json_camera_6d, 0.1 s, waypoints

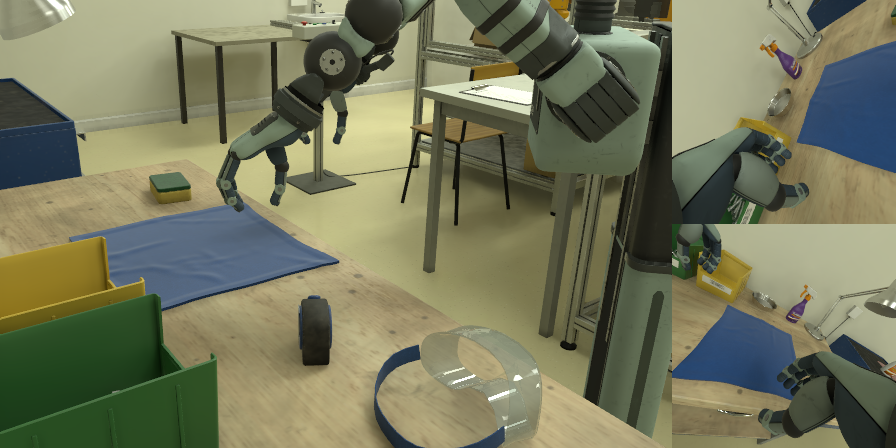R -24 -147 1158, -1 99 15, -99 1 -13, 39, tips 13 15 104, 18 65 105, 3 66 105, -10 65 102. L -103 -34 884, -1 93 38, 99 -5 15, 35, tips 13 -17 104, 18 -64 105, 3 -65 105, -10 -62 102. Camera 1363, 1 -93 -38
{"right": {"position": [-0.024, -0.147, 1.158], "rotation": [0.126, 0.146, -0.981, -0.992, 0.009, -0.126], "gripper": 0.039, "thumb": [0.013, 0.015, 0.104], "index": [0.018, 0.065, 0.105], "middle": [0.003, 0.066, 0.105], "ring": [-0.010, 0.065, 0.102]}, "left": {"position": [-0.103, -0.034, 0.884], "rotation": [-0.155, -0.373, 0.915, 0.988, -0.053, 0.146], "gripper": 0.035, "thumb": [0.013, -0.017, 0.104], "index": [0.018, -0.064, 0.105], "middle": [0.003, -0.065, 0.105], "ring": [-0.010, -0.062, 0.102]}}

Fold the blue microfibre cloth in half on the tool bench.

{"right": {"position": [-0.024, -0.093, 1.105], "rotation": [0.205, 0.069, -0.976, -0.979, 0.014, -0.204], "gripper": 0.025, "thumb": [0.014, 0.028, 0.102], "index": [0.018, 0.057, 0.104], "middle": [0.003, 0.063, 0.104], "ring": [-0.010, 0.062, 0.102]}, "left": {"position": [-0.163, -0.003, 0.886], "rotation": [-0.283, -0.364, 0.887, 0.959, -0.094, 0.268], "gripper": 0.023, "thumb": [0.013, -0.026, 0.103], "index": [0.018, -0.057, 0.104], "middle": [0.003, -0.060, 0.105], "ring": [-0.010, -0.061, 0.102]}}
